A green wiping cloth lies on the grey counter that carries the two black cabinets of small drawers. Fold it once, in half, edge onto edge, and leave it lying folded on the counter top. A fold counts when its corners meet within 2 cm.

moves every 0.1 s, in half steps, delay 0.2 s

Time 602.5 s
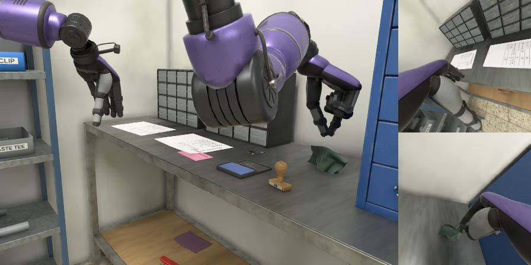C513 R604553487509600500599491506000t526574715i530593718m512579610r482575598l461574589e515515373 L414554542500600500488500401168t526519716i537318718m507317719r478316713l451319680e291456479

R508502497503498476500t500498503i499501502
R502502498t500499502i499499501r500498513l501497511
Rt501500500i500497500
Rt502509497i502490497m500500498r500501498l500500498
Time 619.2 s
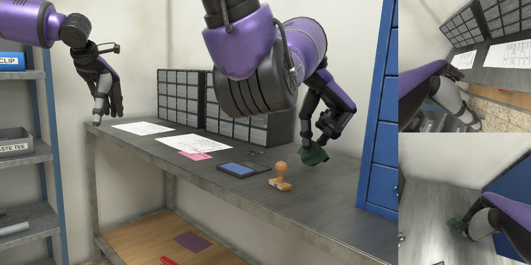C513 R594567489475597499597525505000t526568716i529595718m512579610r482575598l461574589e524510376 L414554542500600500488500401168t526519716i537318718m507317719r478316713l451319680e291457479

R521516497
R520514499
R520514499
R520516499
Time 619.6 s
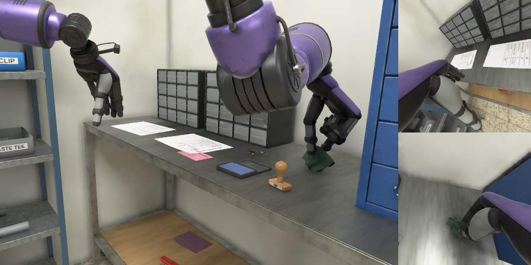C513 R598571489475597498597525505000t526568716i529595718m512579610r482575598l461574589e526509377 L414554542500600500488500401168t526519716i537318718m507317719r478316713l451319680e291457479

R520516499
R516512498
R514508498
R510506497
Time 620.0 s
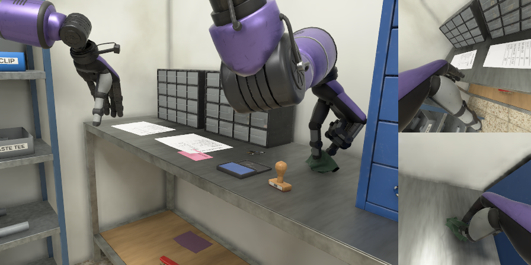C513 R603575489475597498597525505000t526568716i529595718m512579610r482575598l461574589e528508378 L414554542500600500488500401168t526519716i537318718m507317719r478316713l451319680e291457479

R506504497
hold
R500500498
hold
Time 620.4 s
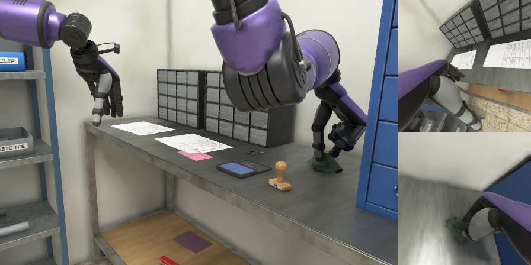C513 R605576489476597499597525505000t526568716i529595718m512579610r482575598l461574589e529508378 L414554542500600500488500401168t526519716i537318718m507317719r478316713l451319680e291456479

hold
hold
Rt501511497i501490497m499499503r500499503l501499502
Rt501500500i499500500m499497512r500499507l502495506
Rt500493502i498508502m499499512r500496514l501497509
